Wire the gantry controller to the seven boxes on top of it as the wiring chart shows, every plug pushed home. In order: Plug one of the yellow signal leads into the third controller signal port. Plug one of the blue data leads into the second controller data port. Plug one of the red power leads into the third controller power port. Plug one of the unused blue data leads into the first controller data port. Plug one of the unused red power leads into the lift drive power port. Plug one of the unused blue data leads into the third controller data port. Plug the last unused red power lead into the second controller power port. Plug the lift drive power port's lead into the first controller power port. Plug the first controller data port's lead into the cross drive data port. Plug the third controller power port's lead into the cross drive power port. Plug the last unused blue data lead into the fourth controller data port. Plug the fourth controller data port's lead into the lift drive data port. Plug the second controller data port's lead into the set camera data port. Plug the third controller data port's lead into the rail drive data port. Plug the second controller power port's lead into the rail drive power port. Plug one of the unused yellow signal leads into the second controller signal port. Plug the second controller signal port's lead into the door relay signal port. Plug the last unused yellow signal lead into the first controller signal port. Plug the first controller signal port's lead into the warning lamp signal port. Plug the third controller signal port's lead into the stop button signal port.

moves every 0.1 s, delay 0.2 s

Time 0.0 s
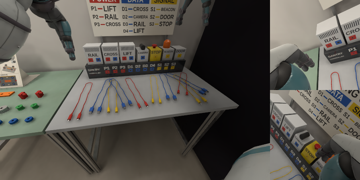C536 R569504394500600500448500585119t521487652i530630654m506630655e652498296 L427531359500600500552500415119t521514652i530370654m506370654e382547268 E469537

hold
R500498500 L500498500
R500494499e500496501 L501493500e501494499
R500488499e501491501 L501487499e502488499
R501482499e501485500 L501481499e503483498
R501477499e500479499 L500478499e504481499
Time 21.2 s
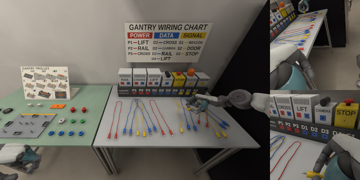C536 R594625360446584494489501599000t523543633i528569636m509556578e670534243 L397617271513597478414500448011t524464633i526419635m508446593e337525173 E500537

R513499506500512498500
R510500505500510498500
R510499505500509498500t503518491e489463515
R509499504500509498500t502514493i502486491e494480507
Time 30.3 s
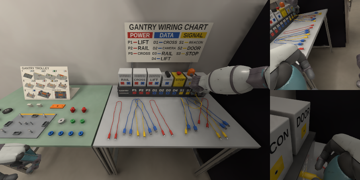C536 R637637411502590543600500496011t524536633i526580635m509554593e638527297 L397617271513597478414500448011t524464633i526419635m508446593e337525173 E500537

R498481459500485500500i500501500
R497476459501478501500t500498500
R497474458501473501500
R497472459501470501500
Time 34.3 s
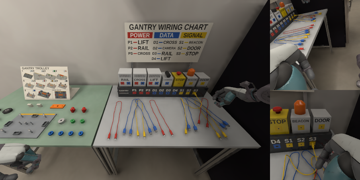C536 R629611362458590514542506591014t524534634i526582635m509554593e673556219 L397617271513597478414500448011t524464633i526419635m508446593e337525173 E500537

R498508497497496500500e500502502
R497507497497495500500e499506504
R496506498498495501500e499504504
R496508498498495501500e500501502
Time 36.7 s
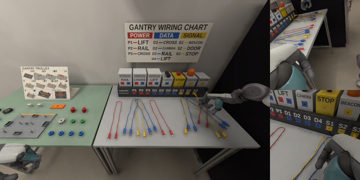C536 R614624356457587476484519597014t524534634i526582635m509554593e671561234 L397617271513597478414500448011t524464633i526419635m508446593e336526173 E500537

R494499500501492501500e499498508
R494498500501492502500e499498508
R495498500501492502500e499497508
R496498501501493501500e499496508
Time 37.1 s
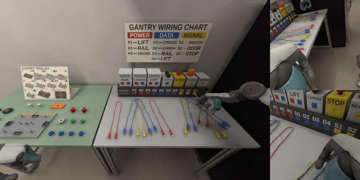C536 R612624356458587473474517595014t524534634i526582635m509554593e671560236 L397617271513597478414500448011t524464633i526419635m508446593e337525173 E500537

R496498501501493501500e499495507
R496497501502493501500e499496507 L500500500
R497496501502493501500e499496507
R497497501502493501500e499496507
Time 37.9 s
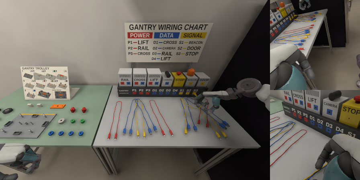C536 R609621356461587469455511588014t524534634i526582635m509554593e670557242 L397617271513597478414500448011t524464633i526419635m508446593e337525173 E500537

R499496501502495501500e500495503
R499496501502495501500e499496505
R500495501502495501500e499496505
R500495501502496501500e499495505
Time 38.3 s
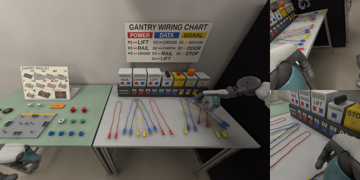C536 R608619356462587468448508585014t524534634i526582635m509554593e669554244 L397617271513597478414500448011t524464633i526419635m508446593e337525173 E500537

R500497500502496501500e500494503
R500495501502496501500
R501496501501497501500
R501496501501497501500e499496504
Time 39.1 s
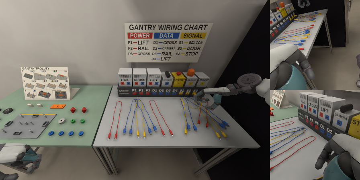C536 R609616358463588469439502579014t524534634i526582635m509554593e669551247 L397617272513597478414500448011t524464633i526419635m508446593e336526173 E500537

R501497501
R501498500501499500500
R500498500501499501500e500496501
hold
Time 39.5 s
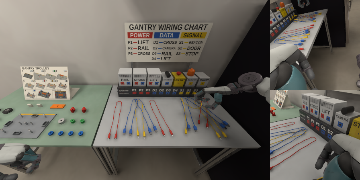C536 R609615358464588470437501577014t524534634i526582635m509554593e669550247 L397617271513597478414500448011t524464633i526419635m508446593e337525173 E500537

R500499500500499500500
R501500500
hold
hold
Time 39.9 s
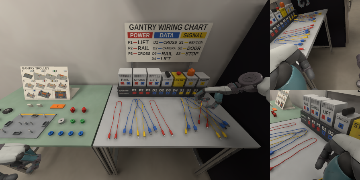C536 R609614358464588470436500577014t524534634i526582635m509554593e669549248 L397617271513597478414500448011t524464633i526419635m508446593e337525173 E500537

hold
R498506500500495500500
R497513501500489500500
R495524503500482500500
R494531503500475500500
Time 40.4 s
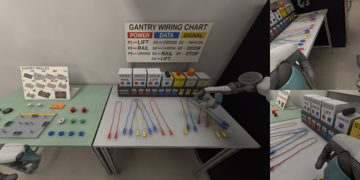C536 R609616358466588468432500573014t524534634i526582635m509554593e668550251 L397617271513597478414500448011t524464633i526419635m508446593e337525173 E500537

R492538501500471500500e480513546
R492540498500471500500
R493539493500477500500
R494536489499484499500
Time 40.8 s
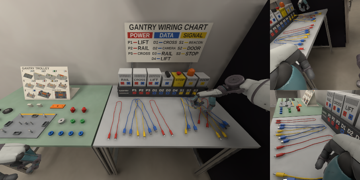C536 R607627358477588460413499549014t524534634i526582635m509554593e662554263 L397617271513597478414500448011t524464633i526419635m508446593e336525173 E500537

R496524489500492499500
R498513492500497500500
R500505495500499500500
hold
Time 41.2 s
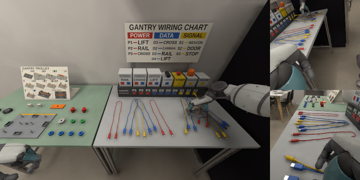C536 R605643354487588455403500526014t524534634i526582635m509554593e658560272 L397617271513597478414500448011t524464633i526419635m508446593e336526173 E500537

hold
hold
hold
R499501494
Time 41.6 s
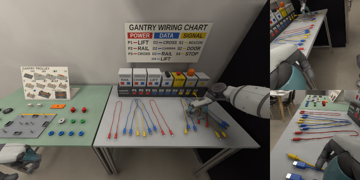C536 R605643353488588455403500526014t524534634i526582635m509554593e658561272 L397617272513597478414500448011t524464633i526419635m508446593e336526173 E500537

R497502486500499500500e505496493
R496504477500497499500
R496506473500497499500
R497513477500498500500
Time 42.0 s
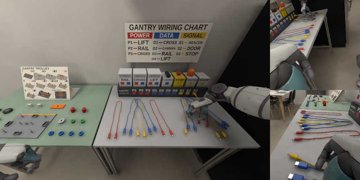C536 R605644350488588455403500525014t524534634i526582635m509554593e659560270 L397617271513597478414500448011t524464633i526419635m508446593e336526173 E500537

R500519485
R505516492499499500500
R510509495
R512505496
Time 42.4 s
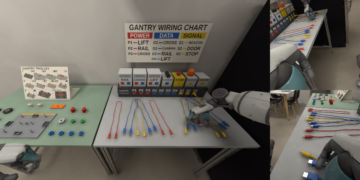C536 R604650341490588454402501522014t524534634i526582635m509554593e661561265 L397617272513597478414500448011t524464633i526419635m508446593e336526173 E500537

R511507496
R507507497
R503505500
R501503501
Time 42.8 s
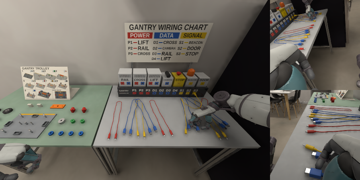C536 R609653339491588454402501521014t524534634i526582635m509554593e662562263 L397617272513597478414500448011t524464633i526419635m508446593e337526173 E500537

hold
Rt499500500
Ri499501500
Rt499502500i500498500
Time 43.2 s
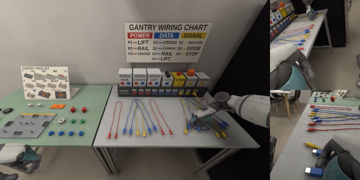C536 R609653339491588454402501521014t525534633i526582635m509554593e662562264 L397617272513597478414500448011t524464633i526419635m508446593e337526173 E500537

Rt499505500i500495500
hold
Ri500495500
Ri500495500
hold
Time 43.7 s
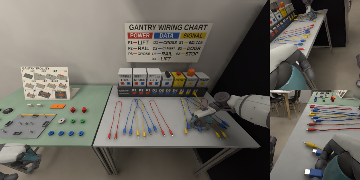C536 R609653339491588454402501521007t525538633i526577635m509554593e662562264 L397617271513597478414500448011t524464633i526419635m508446593e337526173 E500537

Rt499502500i500495500
Rt500501499i501498499
R500501500t501508496i502492495m500500497
Rt501515493i503486492m500499496
hold
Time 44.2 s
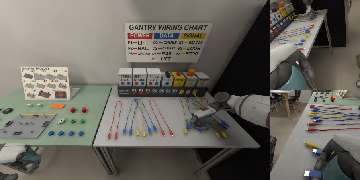C536 R609653339491588454402501521005t525539633i527573635m509554593e662562264 L397617271513597478414500448011t524464633i526419635m508446593e337526173 E500537

Rt500511496i501488495m500500496
Rt500507498i501492497m500500496
Rm500500496
R500501500m500500496
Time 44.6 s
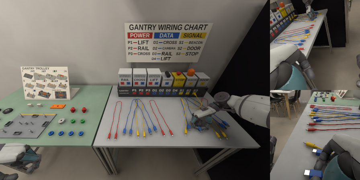C536 R609653339491588454402501521003t525540632i527573635m509554588e662562264 L397617271513597478414500448011t524464633i526419635m508446593e336526173 E500537

R500500500m500500496
R500497500t500508497m500500496
R500493500t500507497m500500496
R499487500m500501497
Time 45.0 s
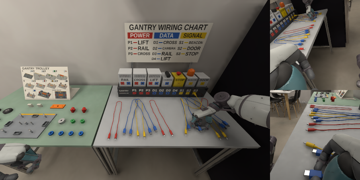C536 R609653339491588454402501521003t525540632i527573635m509554583e662562264 L397617271513597478414500448011t524464633i526419635m508446593e336526173 E500537

R499484499
R499483501500504500500m500502499
R498483504500509501500
R495478508500516501500
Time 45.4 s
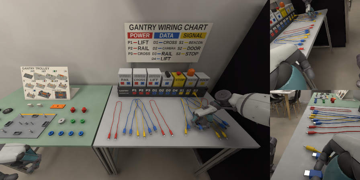C536 R609648339491588454402501521003t525540632i527573635m509555579e663560261 L397617271513597478414500448011t524464633i526419635m508446593e337526173 E500537

R493473510500523500500
R490472513500527500500
R488475515501529501500t501510496i502490495
R486480516501529501500t501512495i502488493e508489477
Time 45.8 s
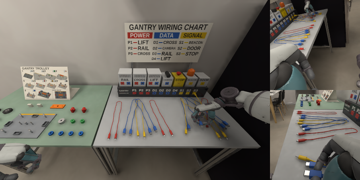C536 R606640342481588457409501542004t525540632i527573635m509556579e666557255 L397617271513597478414500448011t524464633i526419635m508446593e336526173 E500537

R485483517501529501500t501513494i502486492e507488478
R484486517501529500500t502515493i503485491
R484488515501529500500t502517492i504483490
R484490514501529500500
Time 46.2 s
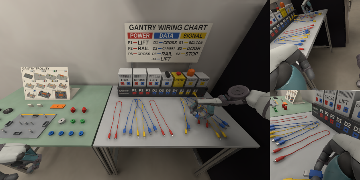C536 R600631349465588468433501574004t525540632i527573635m509556579e669553246 L397617272513597478414500448011t524464633i526419635m508446593e336526173 E500537

R485491513502528500500t502518492i503482490
R485493512502525500500t502518492
R486494511501523500500
R486495511501521500500
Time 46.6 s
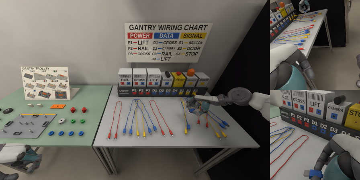C536 R593626357455588487473501596004t525541633i527573635m509556579e671550239 L397618272513597478414500448011t524464633i526419635m508446593e336526173 E500537

R487497511501520500500
R487498511501520500500
R486498512501521499500
R484499513500523499500e496511516
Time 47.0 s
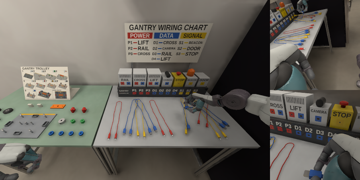C536 R587624362453588501503501600004t525541633i527572636m509556579e671550240 L397618272513597478414500448011t524464633i526419635m508446593e336526173 E500537

R482500514500525499500
R482501514500528499500
R481500515501529499500
R480503516501529499500
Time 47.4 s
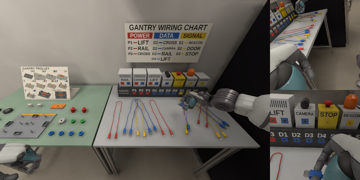C536 R581624368456588516536501593004t525541633i527572636m509556579e668555249 L397617272513597478414500448011t524464633i526419635m508446593e336526173 E500537

R480505516500529499500
R481507516499529498500e472519555
R482509516499529498500e468519556
R482511516500529498500e463521556
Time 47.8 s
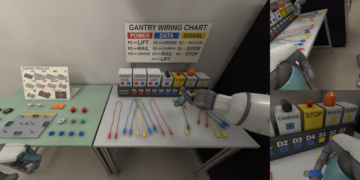C536 R574624374464588531567501574004t525541633i527572636m509556579e662561263 L397617272513597478414500448011t524464633i526419635m508446593e336526173 E500537

R482513516499529498500e459523554
R481513517499530499500e454523553
R481514519499530499500e450523550
R482518524499529498500e447523547
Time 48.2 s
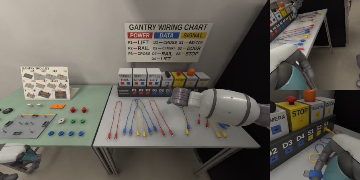C536 R568628381480589542591501541004t525541633i527572636m509556579e648569284 L397617271513597478414500448011t524464633i526419635m508446593e336525173 E500537

R485520528499527498500e447522542
R490520529499521499500e455518532
R495517528499514499500e465513522
R499514526500509499500e473508516
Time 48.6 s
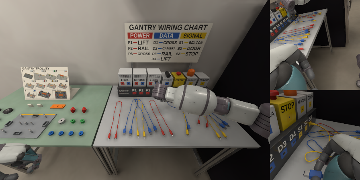C536 R561636392500589545600501497004t525541633i527572636m509556579e624579305 L397617271513597478414500448011t524464633i526419635m508446593e337525173 E500537

R500512524500506499500e479505513
R500508522e484502510
R499504520
R499501514501500500500
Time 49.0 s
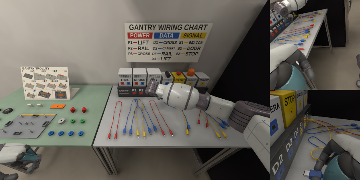C536 R561642403506590544599501485003t525541633i527572636m509556579e614582311 L397617271513597478414500448011t524464633i526419635m508446593e336525173 E500537

R499501508
R500500503t502516492i503483490
Rt501512495i502487493m500500499
Rt500508497i499491495
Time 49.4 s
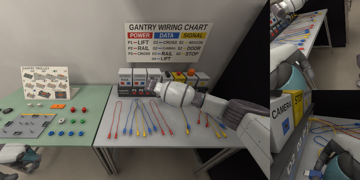C536 R561643408506589544599501485003t525541633i527572636m509556579e611582312 L397617271513597478414500448011t524464633i526419635m508446593e337526173 E500537

hold
Rt501508497
Rt502508497
hold
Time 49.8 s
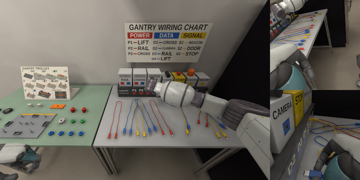C536 R561643408506589545599501485004t524540633i527572636m509556578e612582312 L397617271513597478414500448011t524464633i526419635m508446593e336526173 E500537

hold
hold
R499499505500500499500
R499499510501500498500
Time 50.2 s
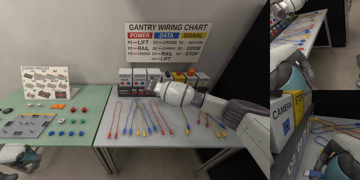C536 R561643408506589545599501485004t525540633i527572636m509556578e612582312 L397617271513597478414500448011t524464633i526419635m508446593e336526173 E500537

R498499511501499497500
R498499510
R498499509
R499500507
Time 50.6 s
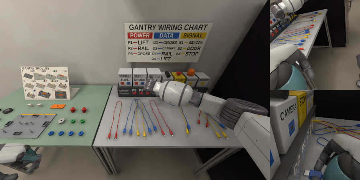C536 R560642412509589545599498486004t525540633i527572636m509556578e608582314 L397617271513597478414500448011t524464633i526419635m508446593e337526173 E500537

R500500506
R499499506
R499499504
Rt501510496i502490495m500500501
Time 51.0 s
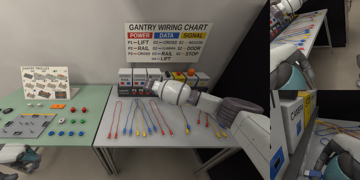C536 R560642415509589545599498486004t525540633i527572636m509556578e607582315 L397617271513597478414500448011t524464633i526419635m508446593e336526173 E500537

R500500502t502512495i503488493
Rt502514494i503486492
Rt501516492i503484491
R499500503t502518491i503482489
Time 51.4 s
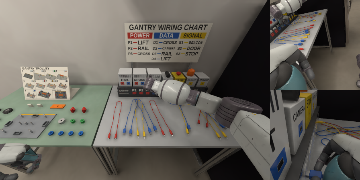C536 R560642416509589546599498486004t525540633i527572636m509556578e606582315 L397617272513597478414500448011t524464633i526419635m508446593e336526173 E500537

R498500506
R497500507t502518491
R497500507
R497500509
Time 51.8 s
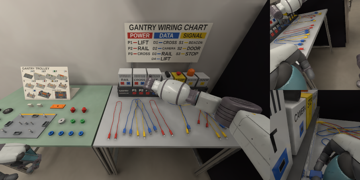C536 R560642417509589546599498485003t524541633i527573636m509556579e605582316 L397617272513597478414500448011t524464633i526419635m508446593e336526173 E500537

R498500510
R499500510
R499500510
R498500511
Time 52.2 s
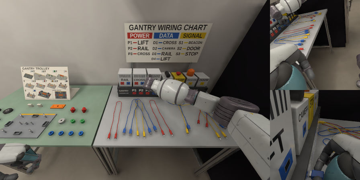C536 R560642418509589546599498485003t521542632i527573636m509556579e604582317 L397617272513597478414500448011t524464633i526419635m508446593e336526173 E500537

R498500510
hold
hold
hold
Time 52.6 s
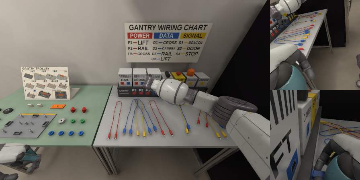C536 R560642420509589545599498485002t519542632i527574636m509556579e603582317 L397617272513597478414500448011t524464633i526419635m508446593e336526174 E500537

R498499506t503508497i502490495
R498499505t501500500i500499500
Rt500499500i500501500
hold
Rt500498500
Rt500498500i500500499
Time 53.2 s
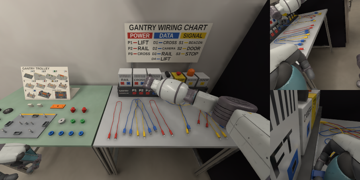C536 R560642420509588546599498485003t519542632i526575636m509556579e603582317 L397617272513597478414500448011t524464633i526419635m508446593e336526173 E500537

R500500504t500495500i499504499m500500501
Rt502495501i499505499m500499506
Rt503497501i499505499m500500507
Rt504499501m500500507
